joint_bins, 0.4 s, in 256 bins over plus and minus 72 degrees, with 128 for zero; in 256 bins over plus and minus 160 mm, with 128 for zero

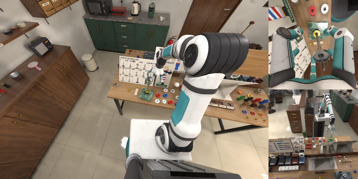R joints -1 19 111 3 50 -106, 544 20 257, -1 4 -100, -26 97 4, 100, tips 0 -57 147, 54 -18 146, 35 47 146, -34 47 147, -55 -18 146. Torso joints 755. Base. Camera 12 190 888, 54 2 -84, 3 -100 0

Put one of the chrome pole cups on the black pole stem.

133 142 128 143 118 111 136 128 128 128 128 128 128 128 128 128 128 128 128 128 128 128 128 128 128 128
